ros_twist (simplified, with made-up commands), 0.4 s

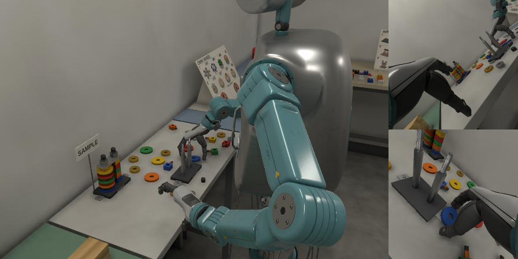R 352 -139 20, -9 15 -98, 99 12 -7, 68, tips 15 6 125, 21 88 126, 4 88 126. L 274 250 82, 55 -33 -77, -66 40 -64, 96, tips 15 12 123, 21 -106 124, 4 -106 125. Base. Camera -36 970 710, 30 -85 -44, -94 -33 0

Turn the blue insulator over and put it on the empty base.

right_twist: {linear: {x: -0.002, y: 0.001, z: -0.001}, angular: {x: 0.01, y: -0.08, z: -0.02}}
right_gripper: {position: 0.066}
right_thumb: {thumb_x: 0.000, thumb_y: 0.003, thumb_z: 0.000}
right_index: {index_x: 0.000, index_y: 0.000, index_z: 0.000}
right_middle: {middle_x: 0.000, middle_y: -0.003, middle_z: 0.000}
left_twist: {linear: {x: 0.000, y: 0.000, z: 0.000}, angular: {x: 0.00, y: 0.00, z: 0.00}}
left_gripper: {position: 0.096}
left_thumb: {thumb_x: 0.000, thumb_y: 0.000, thumb_z: 0.000}
left_index: {index_x: 0.000, index_y: 0.000, index_z: 0.000}
left_middle: {middle_x: 0.000, middle_y: 0.000, middle_z: 0.000}
cmd_vel: {linear: {x: 0.000, y: 0.000}, angular: {z: 0.000}}
